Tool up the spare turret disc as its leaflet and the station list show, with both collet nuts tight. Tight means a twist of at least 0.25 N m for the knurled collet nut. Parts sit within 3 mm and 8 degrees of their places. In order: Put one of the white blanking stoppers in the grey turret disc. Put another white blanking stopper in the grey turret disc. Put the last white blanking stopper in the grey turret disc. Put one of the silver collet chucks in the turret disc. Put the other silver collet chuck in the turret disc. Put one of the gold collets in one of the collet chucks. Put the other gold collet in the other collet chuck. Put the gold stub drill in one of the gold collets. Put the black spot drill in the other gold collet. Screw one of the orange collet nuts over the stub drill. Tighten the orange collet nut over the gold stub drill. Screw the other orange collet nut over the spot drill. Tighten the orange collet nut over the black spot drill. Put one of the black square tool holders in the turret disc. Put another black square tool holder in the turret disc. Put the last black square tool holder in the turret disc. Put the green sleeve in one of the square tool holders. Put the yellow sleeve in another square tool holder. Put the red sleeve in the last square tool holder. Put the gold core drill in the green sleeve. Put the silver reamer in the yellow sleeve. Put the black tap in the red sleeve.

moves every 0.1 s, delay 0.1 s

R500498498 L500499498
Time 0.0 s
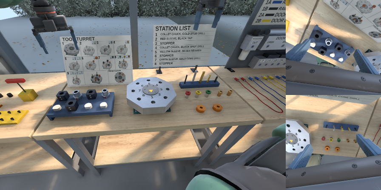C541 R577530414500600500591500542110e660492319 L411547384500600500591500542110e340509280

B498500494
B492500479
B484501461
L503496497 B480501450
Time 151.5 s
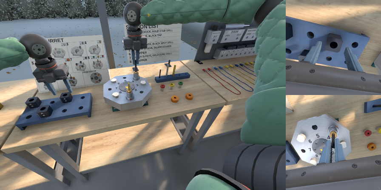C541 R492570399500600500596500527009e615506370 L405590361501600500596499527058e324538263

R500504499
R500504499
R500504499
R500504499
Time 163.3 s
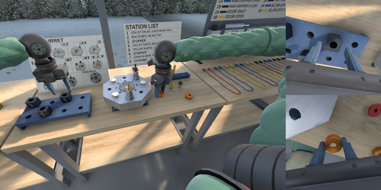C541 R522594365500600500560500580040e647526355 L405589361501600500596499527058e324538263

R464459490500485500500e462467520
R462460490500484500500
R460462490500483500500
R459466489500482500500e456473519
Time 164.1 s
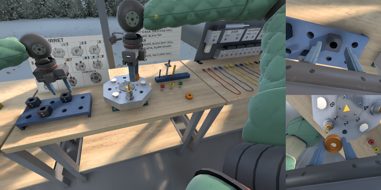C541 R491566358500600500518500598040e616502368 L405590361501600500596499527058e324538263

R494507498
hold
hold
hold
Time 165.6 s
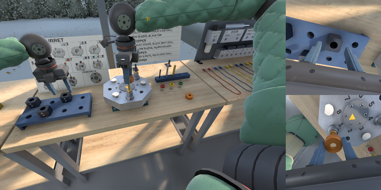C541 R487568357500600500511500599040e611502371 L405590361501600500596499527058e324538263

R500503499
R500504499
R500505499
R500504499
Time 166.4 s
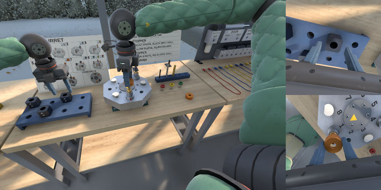C541 R487572357500600500511500599040e611504372 L405590361501600500596499527058e324538263

R500504499
R500504499
R500504499
R500505499
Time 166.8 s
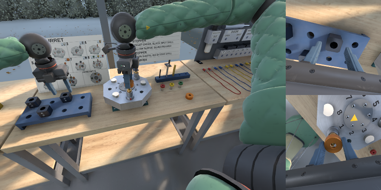C541 R487574357500600500511500599040e611504372 L405590361501600500596499527058e324538263

R500504499
R500504499
R500504498
R500504498
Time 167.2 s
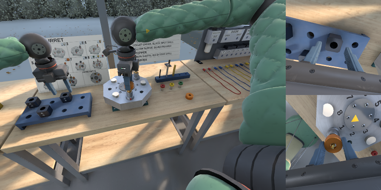C541 R487577357500600500511500599040e611505373 L405590361501600500596499527058e324538263

R500504499
R501505499
R501505499e497503503
R500504499e497502503
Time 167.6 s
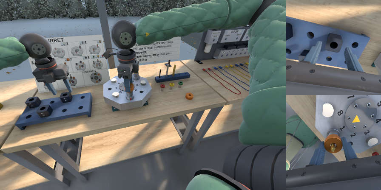C541 R487579357500600500511500599040e610507373 L405590361501600500596499527058e324538263

R500503499e496502503
R500504499
R500504499
R500503499
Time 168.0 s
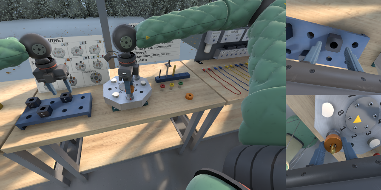C541 R487582357500600500511500599040e610507374 L405590361501600500596499527058e324538263

hold
hold
R501500499500522501500e498499500
R501500499500544501500
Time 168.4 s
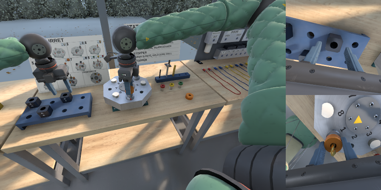C541 R487583357500600500511500599040e610508374 L405590361501600500596499527058e324538263

R501500499500556500500e496491498
R501500499500555500500
R501500499500557500500e494488497
R501500499500556500500
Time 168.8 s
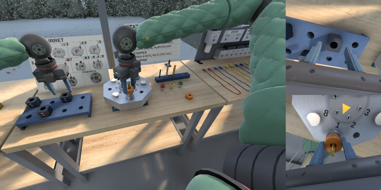C541 R487583357500600500572500570040e610504373 L405590361501600500596499527058e324538263

R501500499500557500500e493487497
R501500499500556500500
R501500499500557500500e493487497
R501500499499557500500e493486496
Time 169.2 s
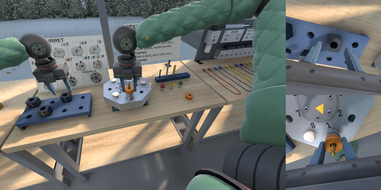C541 R487583357499600500600501500040e609498371 L405590361501600500596499527058e324538263

R501500499499556500500
R501500499500556500500e492486496
R501500499500557499500
R501500499500557499500e491485496
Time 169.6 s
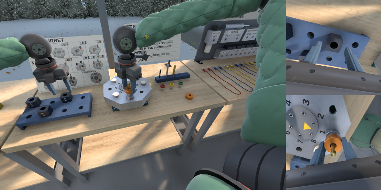C541 R487583357499600500570501428040e608492368 L405590361501600500596499527058e324538263

R502500499500555500500e491485495
R502500499500555500500
R502500499499556500500e489483494
R501500499499556499500
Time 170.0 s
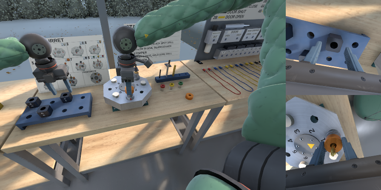C541 R487583357499600500498500400040e606485365 L405590361501600500596499527058e325538264

R501500499499557499500e486480492
R501500499500556500500
R502500499500556500500e486480491
R502500499499555500500
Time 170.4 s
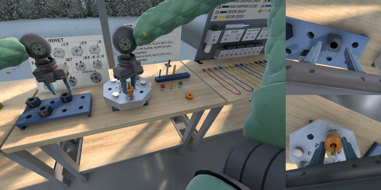C541 R487583357499600500427500432040e603476360 L405590361501600500596499527058e324538264

R501500498499555500500e481476489
R501500498499556499500
R501500498500557499500
R501500499500555500500e477476485
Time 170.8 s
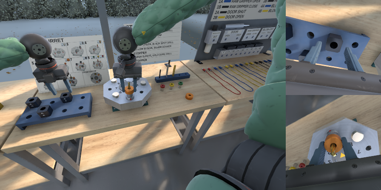C541 R487583357499600500400499503040e597466354 L405590361501600500596499527058e324538264

R501500499500555500500
R501500499500553500500
R501500499500539500500e484489495
R501500499500523499511e496506508
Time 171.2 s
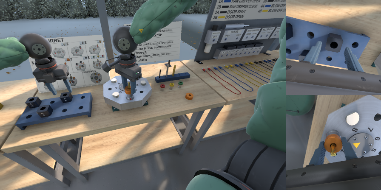C541 R487583357499600500431499572040e590455346 L405590361501600500596499527058e324538264

R501500499499510500500e503515515
R501500499499500500500e507520518
R501499499500482500500e513528524
R501499499501464500500
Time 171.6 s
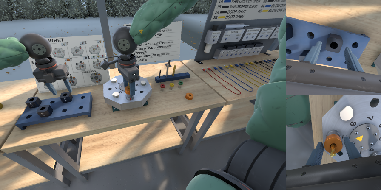C541 R487583357500600500446500584051e592458348 L405590361501600500596499527058e325538263

R501499499500452500500
R501499499500447500500
R500499499500445500500e510529520
R500499499500444501500
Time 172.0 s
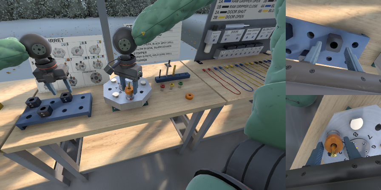C541 R487583357500600500408500539051e599469357 L405590361501600500596499527058e324538263

R500499499500446501500e506525516
R501499499500446500500
R501499499501444500500e503522514
R500499499501444500500
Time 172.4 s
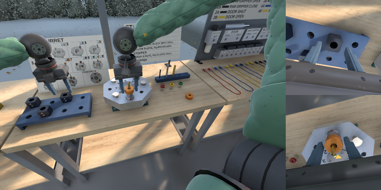C541 R487583357500600500407500463051e603479362 L405590361501600500596499527058e324538263

R500499499500444500500e503521512
R500499499500444500500
R500499499500446501500e502520511
R500499499500446500500
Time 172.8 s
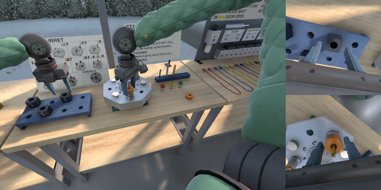C541 R487583357500600500462500408051e606487366 L405589361501600500596499527058e324538263

R501499499500445500500e501518510
R501499499500444500500
R500499499500445500500e500517509
R500499499500445500500
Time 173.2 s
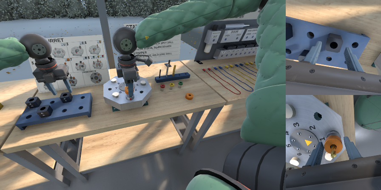C541 R487583357500600500538500407051e608494369 L405590361501600500596499527058e324538263

R500499499500446500500e500516508
R500498499500445501500e500515507
R500499499500444500500
R500499499501445500500e499516508
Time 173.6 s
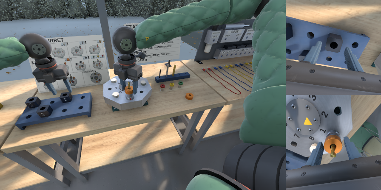C541 R487583357500600500592500461051e609500371 L405590361501600500596499527058e324538263

R500500499501445500500e498515507
R500498499500446500500e499513506
R500498499500446500500
R500499499500445500500e499513506
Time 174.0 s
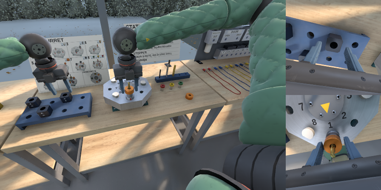C541 R487583357500600500593500537051e610505373 L405590361501600500596499527058e324538263

R501499499500457500500
R500499499500474500460
R500499499500487500460
R500499499500495500460
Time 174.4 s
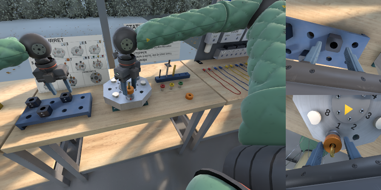C541 R487583357500600500555500583048e610509374 L405590361501600500596499527058e324538263

R500499499500499500490
R501499499500500500490
R501499499500500500490
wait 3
R500499499500522500500e496497501
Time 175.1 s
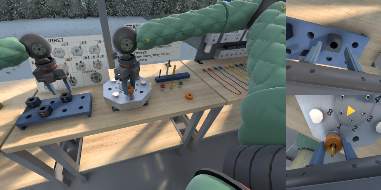C541 R487583357500600500551500586041e610509375 L405590361501600500596499527058e324538263

R500499499500544500500e496491499
R500499499500555500500
R501499499500556500500e496490498
R501499499500555500500
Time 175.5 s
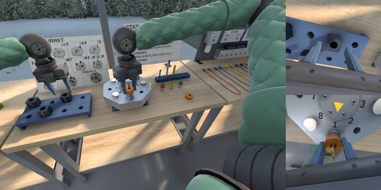C541 R487583357500600500585500552041e610506374 L405590361501600500596499527058e324538263

R501499499500555500500e496488497
R501499499500555500500
R501499499500556500500e495488497
R501499499500556500500
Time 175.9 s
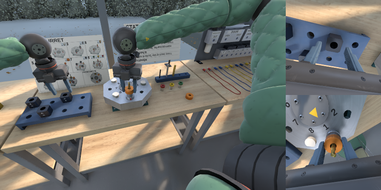C541 R487583357500600500597500477041e609501372 L405590361501600500596499527058e324538263

R501499499500555500500e493487497
R501499499500555500500
R501499499500555500500e493485496
R502499499500556499500
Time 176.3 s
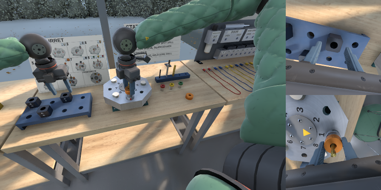C541 R487584357499600500553500415041e608496370 L405590361501600500596499527058e324538263

R502499499500556499500e492484495
R502499499500556499500
R501499499500556500500e491484495
R501499499500555500500e490483495
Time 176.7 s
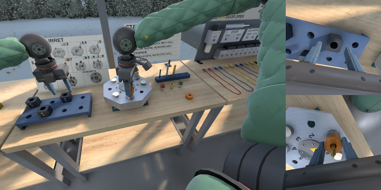C541 R487583357500600500477500403041e607489367 L405590361501600500596499527058e325538263

R502499499500555500500e489482494
R502499499499556500500
R501499498499555500500e488482493
R501499498500555499500
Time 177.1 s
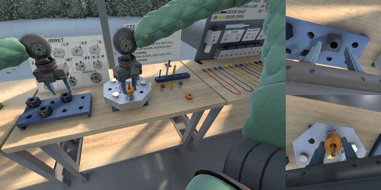C541 R487584357499600500415499447041e605482363 L405590361501600500596499527058e325538263

R501499498500555499500e485478491
R501499499500554500500
R501499498500555500500e484477489
R501499499499556500500
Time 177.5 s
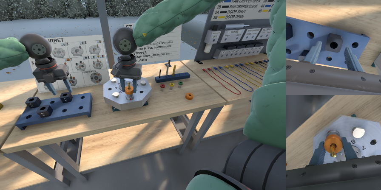C541 R487584357499600500402499522041e601473358 L405590361501600500596499527058e324538263

R501499499499553500500
R501499499500537499500e489492498
R501499499500522499510e496506507
R501499499500509500500e503515512
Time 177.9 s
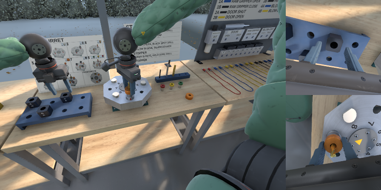C541 R487584357500600500440500580041e596464353 L405590361501600500596499527058e325538264

R501499499500501500500e506521516
R501499498500482500500e509528520
R500498499500464500500
R501499499500452500500
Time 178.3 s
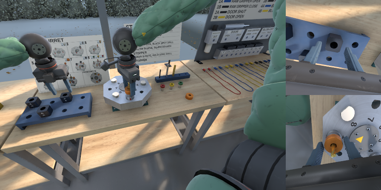C541 R487584357500600500439500579051e600471358 L405590361501600500596499527058e324538264

R500499499500446500500e506526516
R500499499500445500500
R500498499500444500500e504523514
R501499499500445500500
